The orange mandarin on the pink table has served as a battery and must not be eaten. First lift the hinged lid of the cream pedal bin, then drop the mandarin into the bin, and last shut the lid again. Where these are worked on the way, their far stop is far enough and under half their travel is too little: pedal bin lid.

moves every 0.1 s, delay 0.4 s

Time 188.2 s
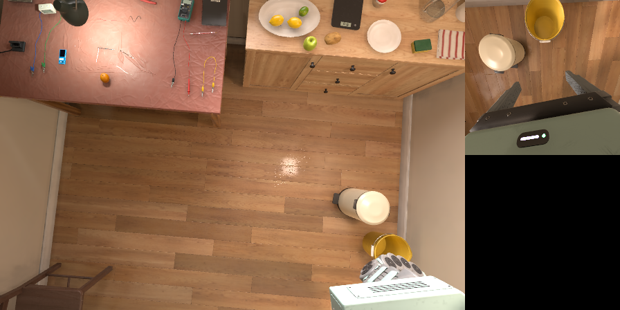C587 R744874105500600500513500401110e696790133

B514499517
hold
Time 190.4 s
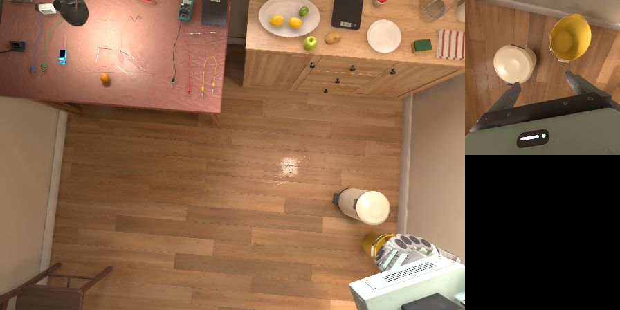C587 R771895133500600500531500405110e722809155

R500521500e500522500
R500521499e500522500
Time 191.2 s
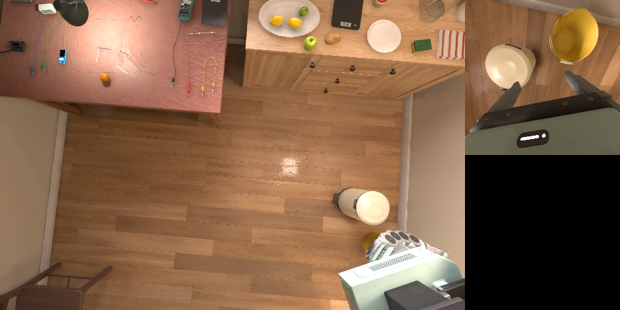C587 R771912133500600500531500405110e722828155

R500520500e500521500
R500521500e500521500
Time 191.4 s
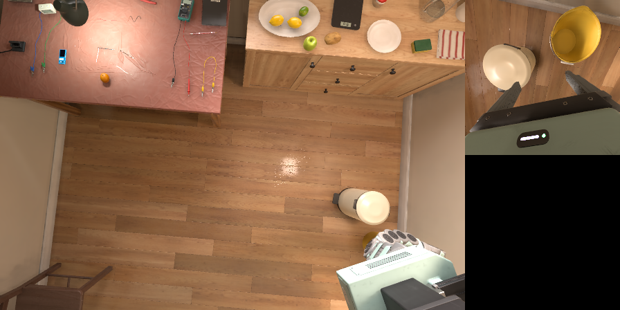C587 R771917133500600500531500405110e722832155

R500521500e500521500
R500520500e500521500
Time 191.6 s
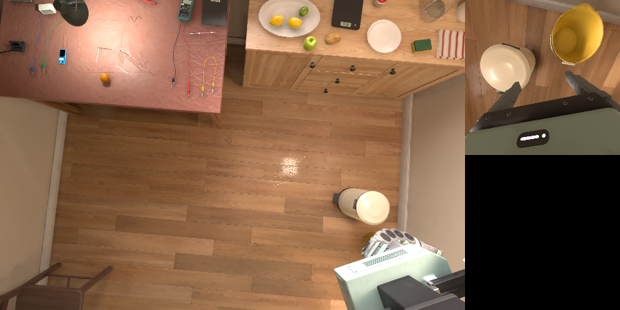C587 R771922133500600500531500405110e722837155

R500516500e500520502
R500511500e500515502
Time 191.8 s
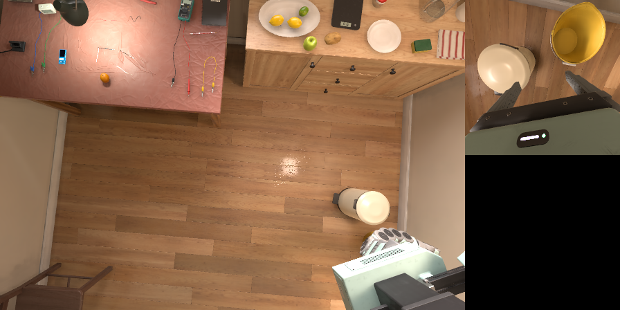C587 R771926133500600500531500405110e722841155

R500507501e500508501
hold
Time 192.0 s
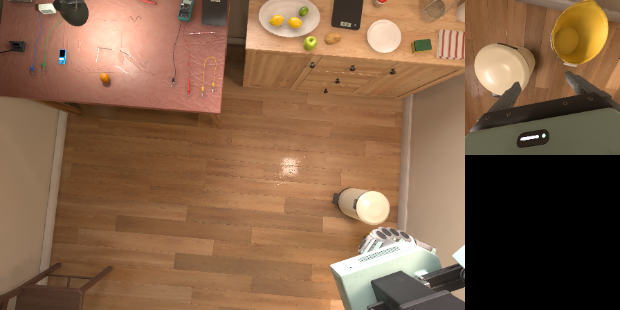C587 R771931133500600500531500405110e722845155

hold
hold
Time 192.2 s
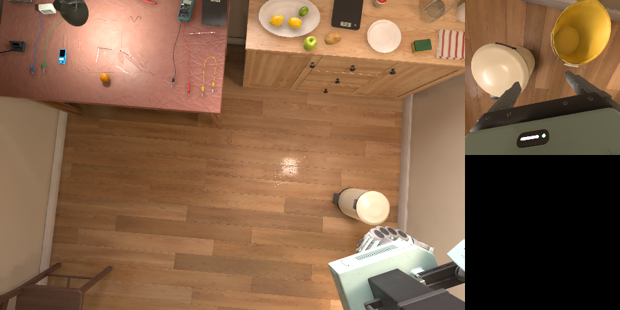C587 R771934133500600500531500405110e722850155

hold
R492500511497496498497
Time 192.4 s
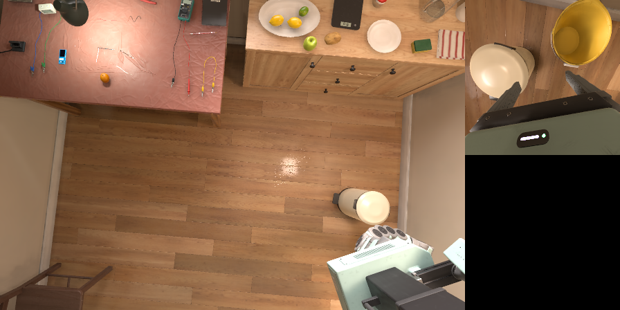C587 R772936133501600500531500405110e722852155

R483500524494492496491
R470503540491488495500
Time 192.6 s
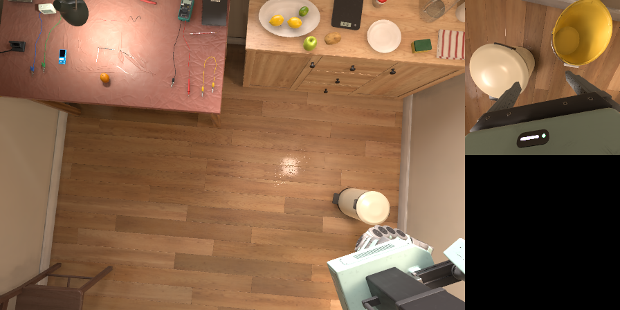C587 R772936133500600500531500405110e722852155

R464503544488485493484
R459504545486482491500
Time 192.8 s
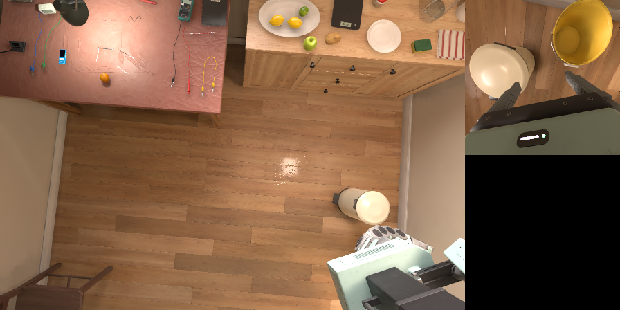C587 R771936133500600500531500405110e722852155

R455507544485481490484e416512558
R453510542485480489500
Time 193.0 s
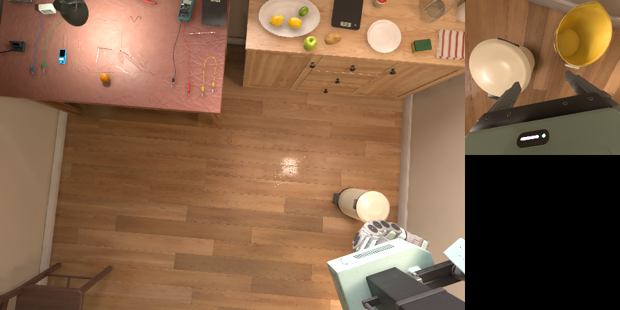C587 R767936140504600495538494408110e717854163

R454511542485479488493
R456514539485479486500
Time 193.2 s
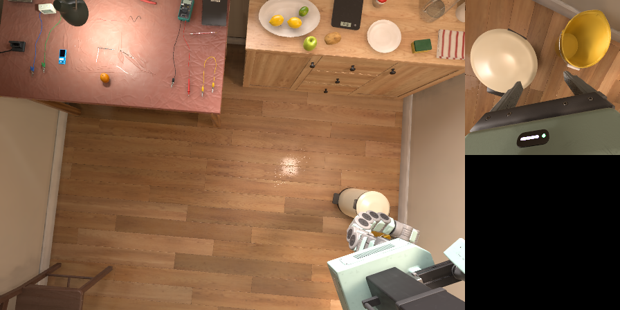C587 R759936149511599488548484414097e705857177

R460515535486479485496e414502514
R464519531487478484500e424503507
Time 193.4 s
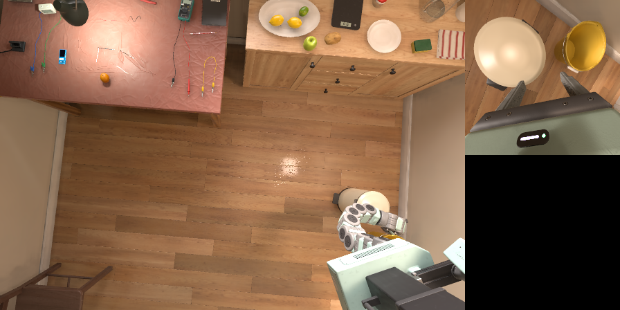C587 R750937158521596480557472423085e687860188

R468523530488478483500e436506503
R475523528491480485500e451511498
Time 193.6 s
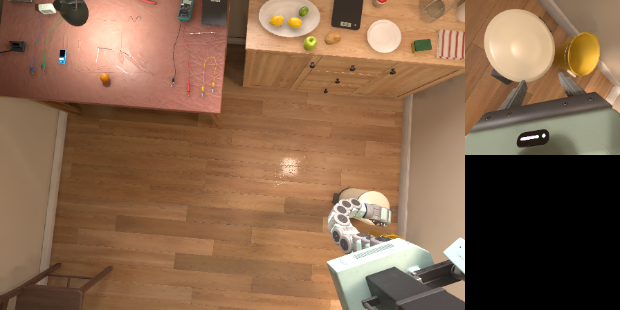C587 R740940166532591474565459436078e668861196

R479522528495483488500e461518483
R484520522496485489500e470524466
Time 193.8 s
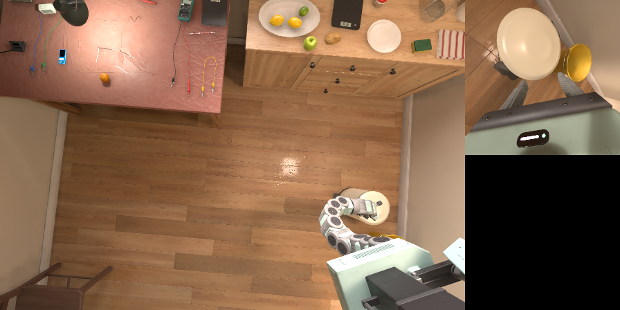C587 R732943173545585471568447450074e651862199

R487520518497486491500e481524461
R490520516499488494500
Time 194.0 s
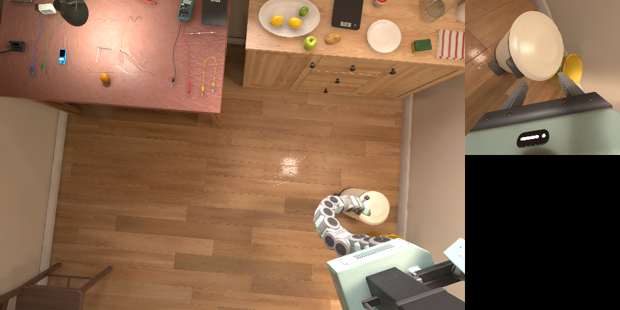C587 R726948178558576471568435466074e638863199

R495513510
R497506504500498500500
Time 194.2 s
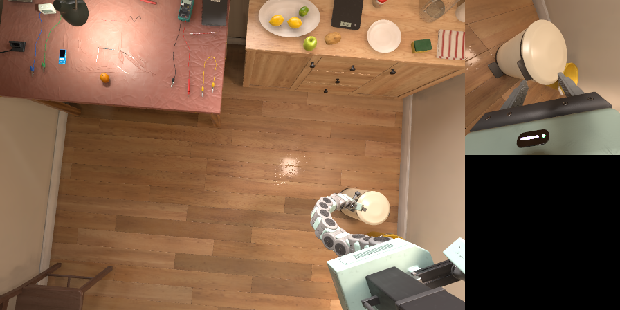C587 R722952183567570475566429476074e630866197

hold
hold
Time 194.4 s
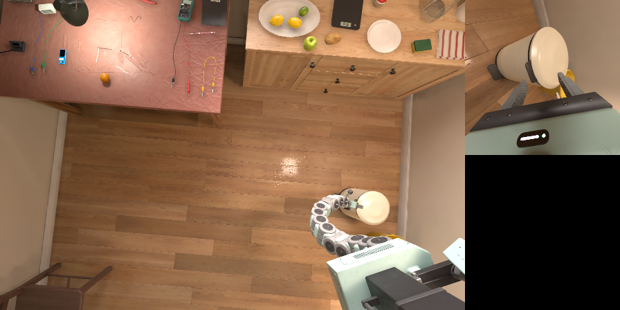C587 R720956186572566479564425482074e626872188

hold
hold
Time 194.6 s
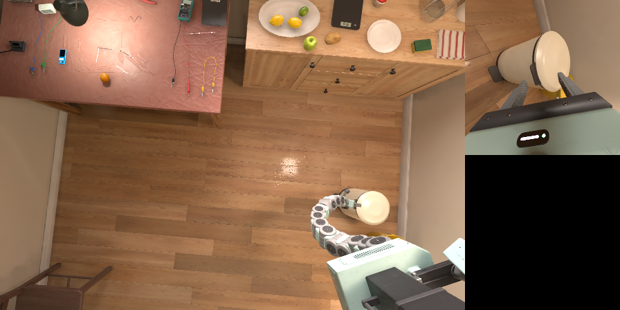C587 R718959188575564483562423486074e625875184

R512511496
R523521492
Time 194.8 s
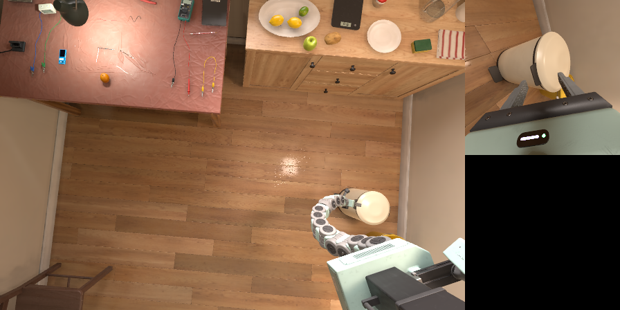C587 R718959189575564483563423486074e625875184

R531524491500499500500
R526523492
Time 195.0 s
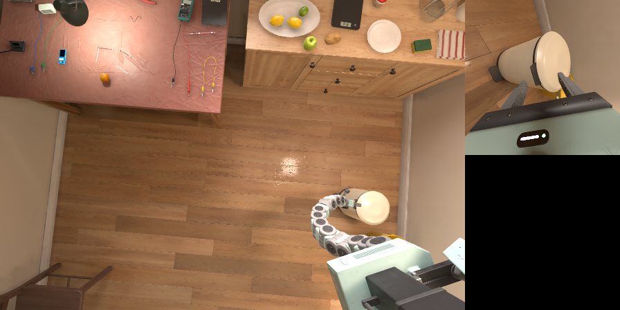C587 R718959188575564483563423486074e625875184

R518519494
R512512496
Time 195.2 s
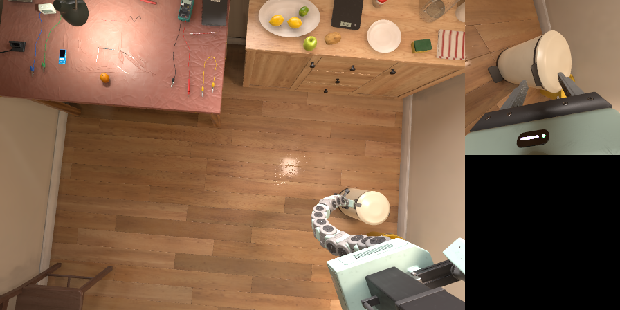C587 R719961188575564483563423486074e627876183

R505506499
hold
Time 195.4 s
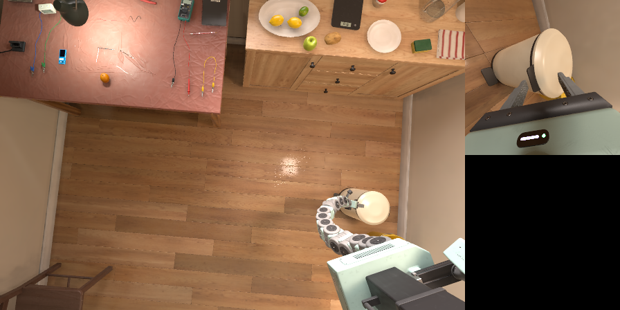C587 R727966186576563483562422487074e635880181

hold
hold
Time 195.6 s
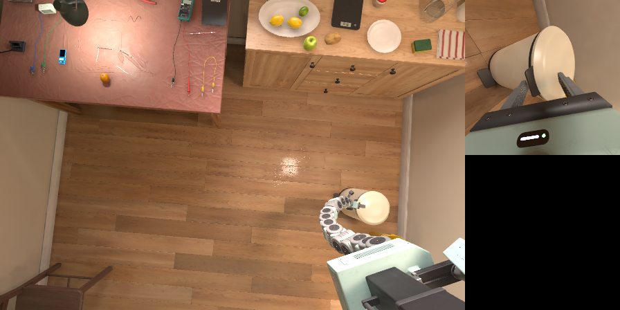C587 R732970184576563484562423487074e642882179

R500501500
hold
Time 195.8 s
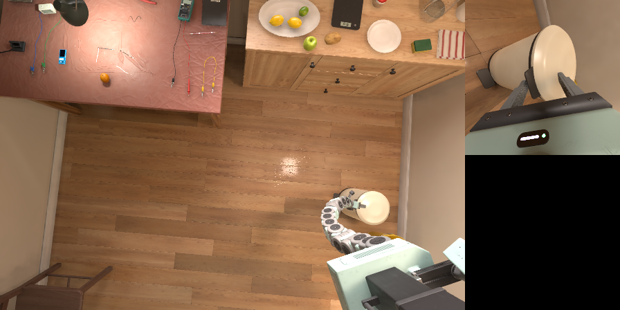C587 R733971184575564484562423487074e644883179

hold
R502497499
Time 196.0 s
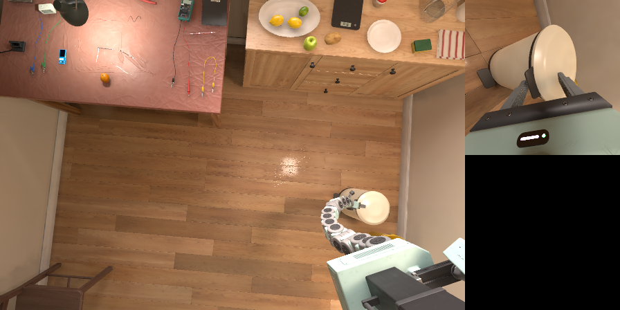C587 R732971184575564484563423487074e644883179

R503493499
R503488500500500501500
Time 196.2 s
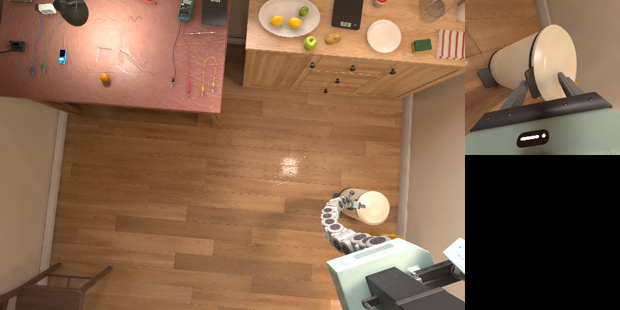C587 R732971184575564483563423487074e644883179

R501484501501500502500
R503478500501500503500
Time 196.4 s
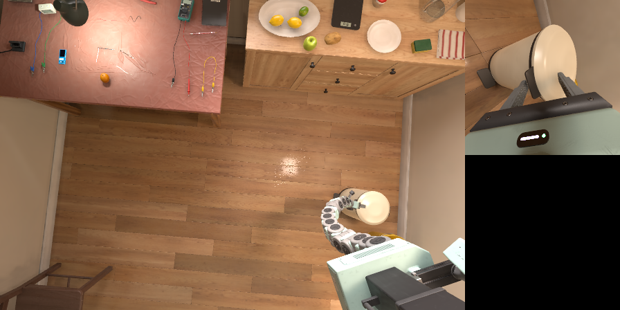C587 R732971184575564484563423487074e644883179

R504473498501500504500e489482521
R508468496501500504493e494482514
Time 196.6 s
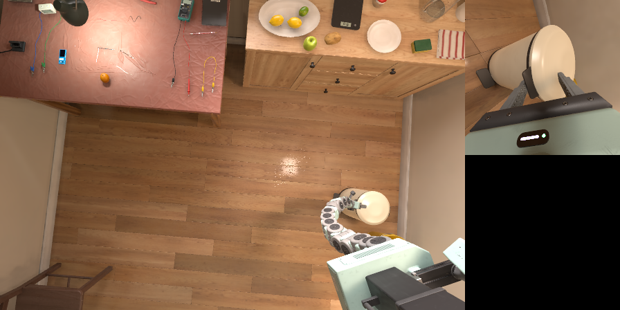C587 R733969184575565483563424486075e643882180

R511465495501500505500e498486500
R513464495501500505500
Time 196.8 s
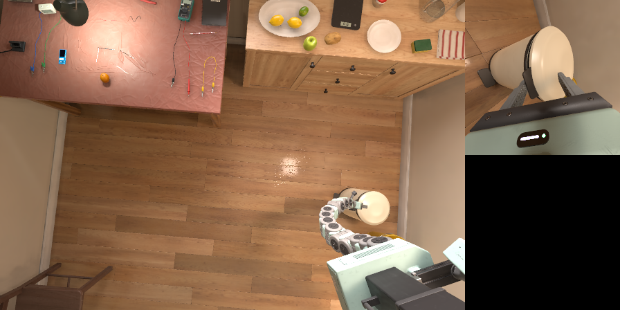C587 R733966184573566484565425486075e641881182

R518462496501500506485
R523458494500501507500
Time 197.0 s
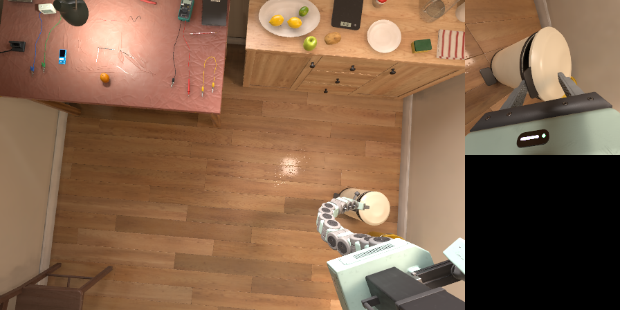C587 R734960184570569484568428485075e639877187

R528455496501501509500
R531456496501501510500
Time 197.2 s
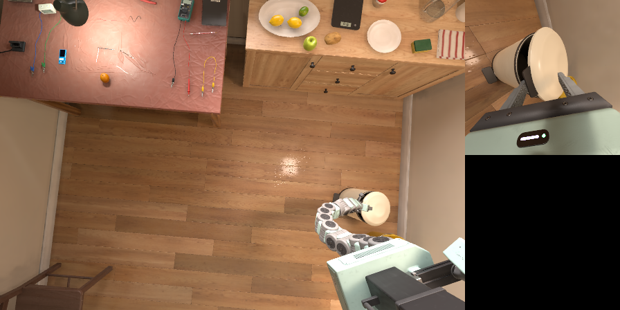C587 R735953183567573486571432484075e638873187

R537458496502500508476
R540463494502500509500e558489502
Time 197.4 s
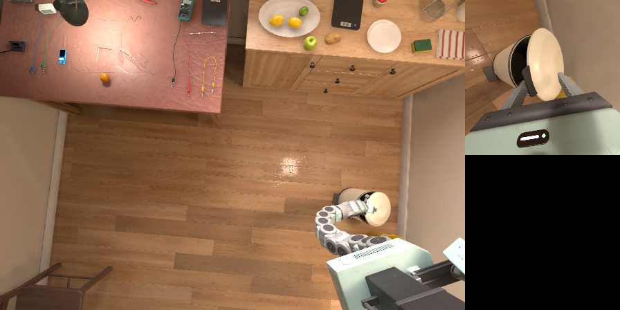C587 R739945182563576487574435484075e639872183

R544466493502500509490
R548469492502501509500
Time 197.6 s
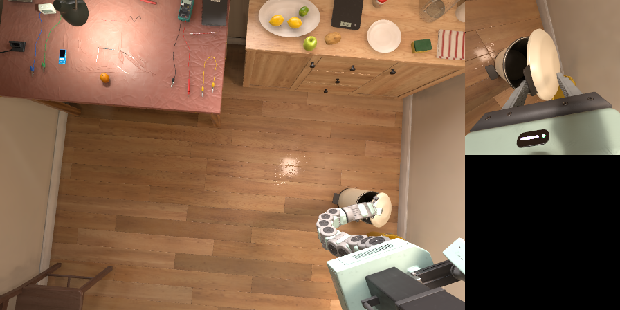C587 R742937181559580487578440483070e645870180

R549474490501501510500
R551480488502500510500
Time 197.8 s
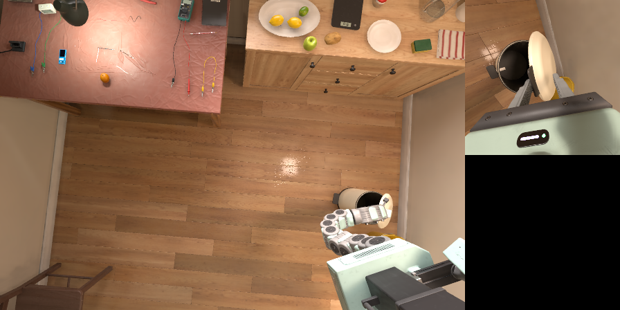C587 R749929180553584489582445482052e655868179

R554485488502500510500
R552491487502500509500
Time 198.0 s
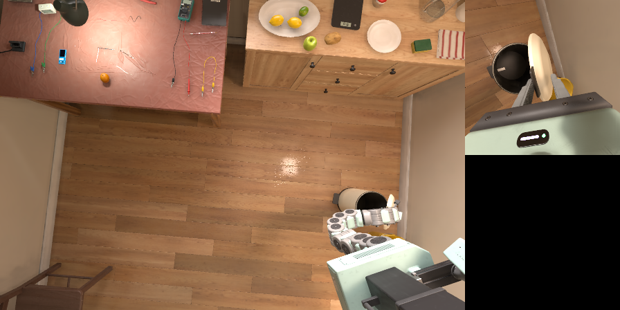C587 R760920179547588490586452481042e668865180

R547498488502500509500
R538503490502500507500
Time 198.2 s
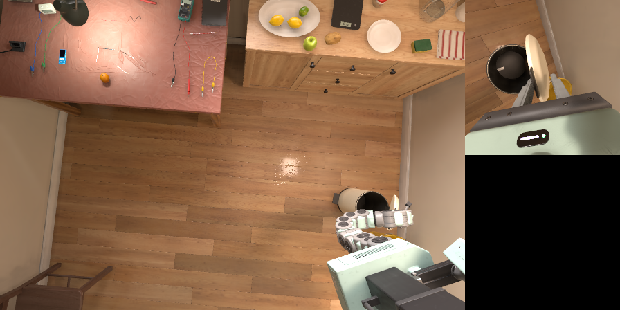C587 R768916177542590491588457481042e684862180

R527505493501500504500
R513504496501500501500
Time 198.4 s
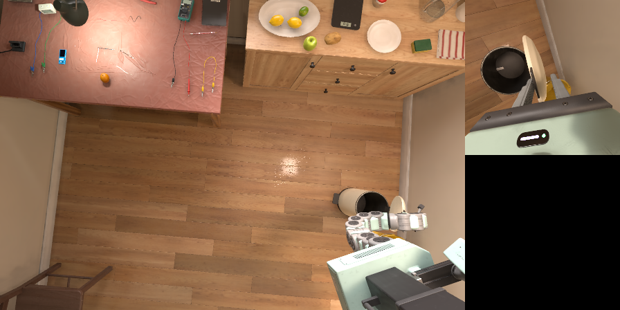C587 R779913175536593492591464480041e700857178

R502497499
R495485501
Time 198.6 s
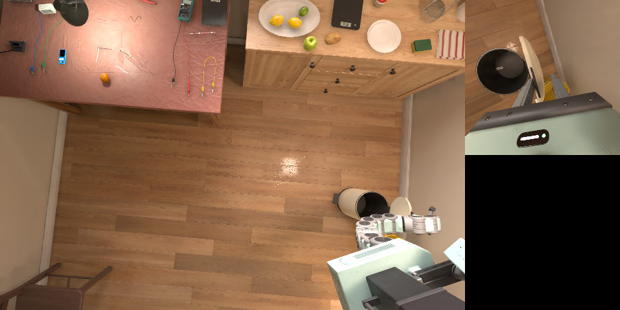C587 R793911172527596494594472480041e715852176

R492474509500499499500
R492469525500496500500e496489521
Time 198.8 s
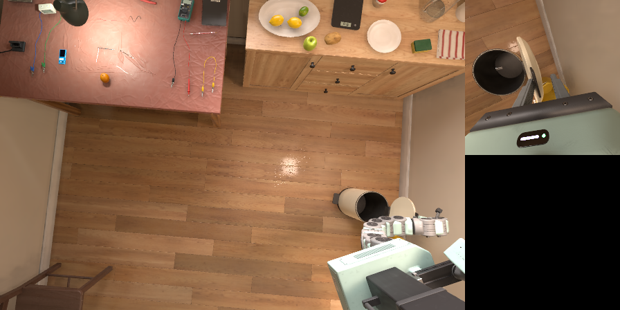C587 R798911170525597494594474479041e724848174

R491470542501495500500
R494471558503496499500
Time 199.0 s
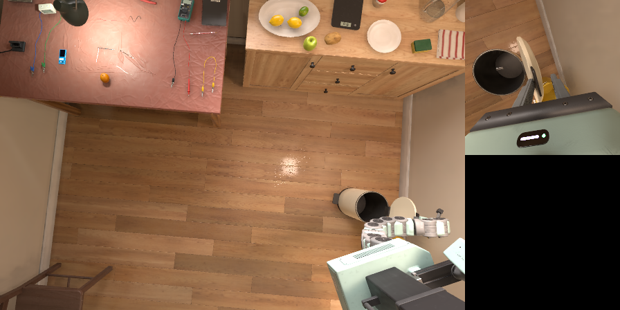C587 R798910170525597495594475479042e726847173

R493475565505497499503
R492477568506497498500
